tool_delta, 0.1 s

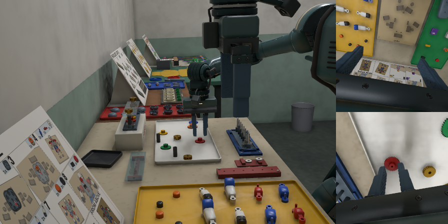R 95 389 1170, 0 100 0, -100 0 -2, 24. L 94 124 527, 0 100 0, -1 0 -100, 110. Base. Camera 429, -1 26 97, 100 4 0

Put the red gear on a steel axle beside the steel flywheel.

R501501515500500500500 L500500500 B500500500
